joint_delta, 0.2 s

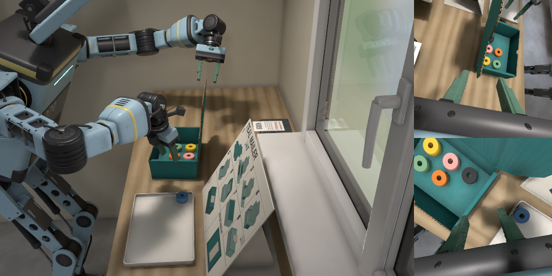R joints 112 41 -90 105 84 -74 13, 524 -144 120, 16 20 -97, 78 -63 0, 52. L joints 108 29 -57 54 106 -100 -57, 625 197 245, -11 -62 -78, -99 -2 15, 50. Torso joints 424. Base. Camera 753 -1312 876, -8 86 -51, 100 8 -2

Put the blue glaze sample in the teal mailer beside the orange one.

R485532513454551498269500 L501500500499500500499500 B500500500
